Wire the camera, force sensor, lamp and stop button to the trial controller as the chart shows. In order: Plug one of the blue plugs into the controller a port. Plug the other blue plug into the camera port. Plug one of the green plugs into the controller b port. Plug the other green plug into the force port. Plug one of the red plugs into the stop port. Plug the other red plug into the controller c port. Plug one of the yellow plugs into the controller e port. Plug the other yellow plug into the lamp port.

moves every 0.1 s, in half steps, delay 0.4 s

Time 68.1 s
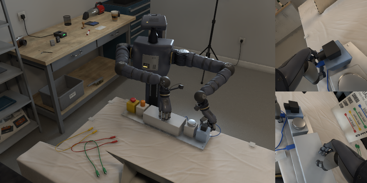C533 R545736552499597525507525403023t515528625i521566626m504565625r488566622l472568609e473681605 L607754540483598495415488551004t517468606i518441607m507456570r490460562l479461556e649687611

R500526506i500507502 L496502494500498500500
R503526511 L490502486502496501500m500500497l500499498
L484500478502492501500
R503526509i501508502 L480500472500490500500m500499498r499499499
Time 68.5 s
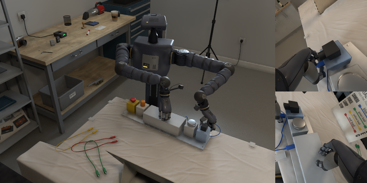C533 R545737552499597525507525403022t515528625i521565625m504565625r488566622l472568609e473681605 L607754540483598495415488551004t517467606i518441607m507456567r490460559l479460554e649686611

L478500472500494500500
Ll500499499
Ri502507502 L483500482t506483490r500499499
R502526507
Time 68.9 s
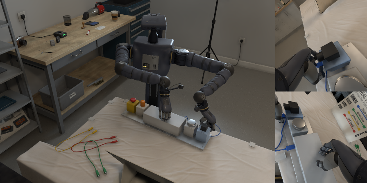C533 R545737552499597523506523403023t515528625i520565625m504565625r488566622l472568609e473681605 L606754538483598495412488546004t515467606i518440608m507456563r490459557l479460552e648687609

hold
R501524504 L486500485499506502500
R499520502 L492500491499512502500
R498514499 L497500497497518501500
R496510499i501507503 L499500502497520501500
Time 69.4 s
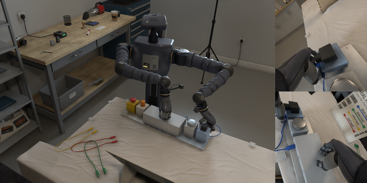C533 R545737553499597523506523403023t515528625i521566625m504565625r488566622l472568609e473681605 L606755537484599494411488544004t513466605i518440608m507455563r490458556l478459551e646687607

R497506497 L501502503500516500500
Ri501507502 L499502502
L498502499500504500500
R498508499i500508501 L500502500500502500500
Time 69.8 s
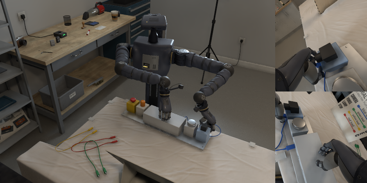C533 R545737552499597524507524403022t515528625i521565625m504565625r488566622l472568609e473681605 L606754538483598494414488550004t515466606i518440608m507455563r490458556l478458551e648687609

Ri500509501
R498496499 Lt501491495i502510495
R498472499i500509501 Lt499500500i500501500
R492446504i499506500e492466504 Lt500502500i500499500
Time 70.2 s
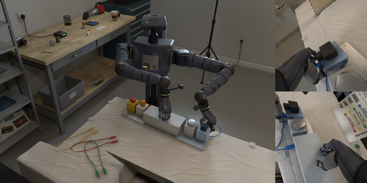C533 R545736552499597525507525403022t515528625i522564626m504565625r488566622l472568609e473681605 L606754538482598495418488556004t517467606i518440608m507455563r490458556l478458551e649687611

R479428512i499496499e477454505 L499500502t500503500i500498500e499494496
R456428519i499493499 L497502501t500504501i499497499
R434436527i500493499 L498500499t500507500i499493500m500501503r500501502l500501501
R422442533 Li499493499m500501506r500503503l501503503
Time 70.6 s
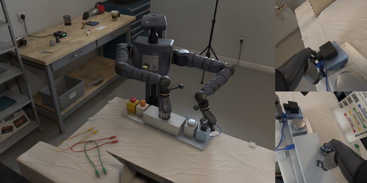C533 R544734552498597526507526404026t515528625i522572627m504565625r488566622l472568609e474680606 L606754538482598495418488556005t517467606i518439608m507455563r490458556l478458551e649687612

R419444537 Lt500503500i499495500m500500507r500501506l501502505
R433452533 Li500499500m500500506r500501504
R450466524e450478517 Lm499500506r500500503
R470480515 L502492501r500500502l500499503
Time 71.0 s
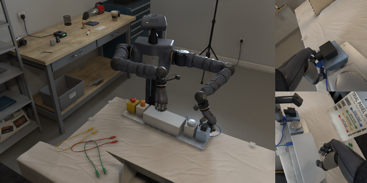C533 R536720556498597525507525404023t515528625i521567626m504565625r488566622l472568609e464672607 L606755538482598495418488556012t517472607i517435608m507456563r490458556l478459551e649686611

R483490507 L506474502r500500502
R491494503 L513458511m500500501r500500502l500500503
L524452529r500500502
L523446545r500500502
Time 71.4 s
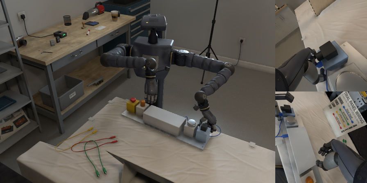C533 R522710563499597525507525403023t515528625i521565626m504565625r488566622l472568609e449667611 L606754538482598495418488556017t517475607i517431608m507456571r490460562l479461556e649686611

L509434556r500500502
L485426552
L460424538
L443424526
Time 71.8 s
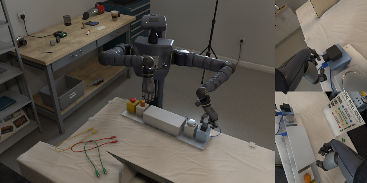C533 R519708563498597526507526404023t515528625i521565626m504565625r488566622l472568609e447666612 L609747541482598495418488556016t517475607i517431608m506457574r490460564l478461559e652685616

L434424521
L434424521
L434424521
L444434517e469464458
